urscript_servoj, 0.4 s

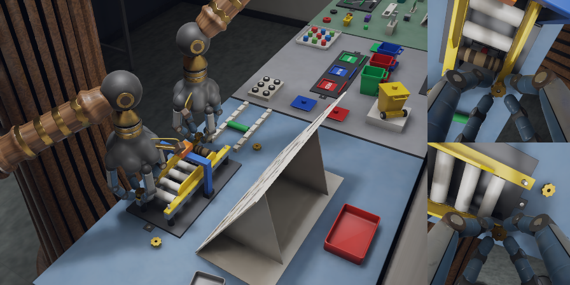R joints 95 32 -135 134 23 -109 164, 351 -144 81, 0 0 -100, -36 -93 0, 28, tips 0 -24 178, 23 0 179, 0 23 179, -24 0 179. L joints 17 94 -147 133 47 -49 -163, 349 112 83, 0 0 -100, -40 -92 0, 32, tips 0 25 179, 26 0 179, 0 -27 179, -26 0 179. Torso joints 484. Base. Camera 917 -655 827, -43 64 -63, 84 54 -3
servoj([1.6497, 0.5562, -2.3508, 2.3411, 0.4072, -1.9043, 2.8600]) # right
rq_move(219) # right
set_thumb([0.000, -0.024, 0.178]) # right
set_index([0.023, 0.000, 0.179]) # right
set_middle([0.000, 0.023, 0.179]) # right
set_ring([-0.024, 0.000, 0.179]) # right
servoj([0.3016, 1.6444, -2.5594, 2.3254, 0.8194, -0.8544, -2.8452]) # left
rq_move(213) # left
set_thumb([0.000, 0.025, 0.179]) # left
set_index([0.026, 0.000, 0.179]) # left
set_middle([0.000, -0.027, 0.179]) # left
set_ring([-0.026, 0.000, 0.179]) # left
set_torso([0.484])
set_base([0.000, 0.000, 0.0000])

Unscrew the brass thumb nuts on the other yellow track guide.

servoj([1.6467, 0.5597, -2.3512, 2.3355, 0.4082, -1.8966, 2.8642]) # right
rq_move(232) # right
set_thumb([0.000, -0.020, 0.179]) # right
set_index([0.016, 0.000, 0.179]) # right
set_middle([0.000, 0.018, 0.179]) # right
set_ring([-0.018, 0.000, 0.179]) # right
servoj([0.3073, 1.6293, -2.5589, 2.3164, 0.8154, -0.8616, -2.9499]) # left
rq_move(231) # left
set_thumb([0.000, 0.017, 0.179]) # left
set_index([0.017, 0.000, 0.179]) # left
set_middle([0.000, -0.020, 0.179]) # left
set_ring([-0.018, 0.000, 0.179]) # left
set_torso([0.486])
set_base([0.000, 0.000, -0.0002])
